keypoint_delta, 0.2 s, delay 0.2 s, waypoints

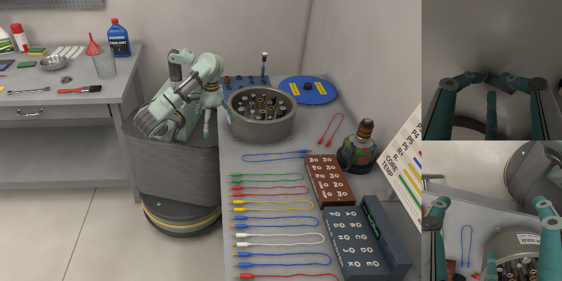R -13 722 1016, 0 100 0, 27 0 96, 142, tips 0 -82 147, 71 41 147, -71 41 147. L 75 1676 1772, 0 100 0, 52 0 -85, 33, tips 0 25 146, 21 -12 145, -21 -13 145. Base. Camera 1707, -2 63 78, 100 2 0

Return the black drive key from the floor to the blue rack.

R500499501500501499500501499i500500500 L501501500502500493498499507t500503501i504498501m497498501 B500500500
